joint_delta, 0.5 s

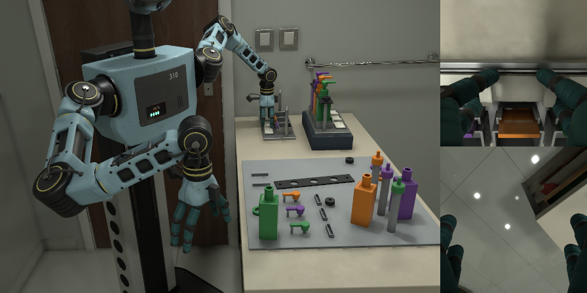R joints 55 45 -44 104 70 -114 -44, 470 -231 187, 0 0 -100, 0 100 0, 112, tips 19 -66 131, 19 66 131, -19 66 131, -19 -66 131. L joints 59 130 -117 87 122 -44 -112, 14 672 37, 0 0 -100, -64 77 0, 36, tips 19 30 130, 19 -22 130, -19 -42 132, -19 52 131. Torso joints 729. Base. Camera 987 -733 720, -61 67 -43, 76 65 -4

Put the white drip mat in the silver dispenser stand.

R500500500499500500500500 L511496490493503501489498t500500500i500502499m500523497r500471499 B500500500
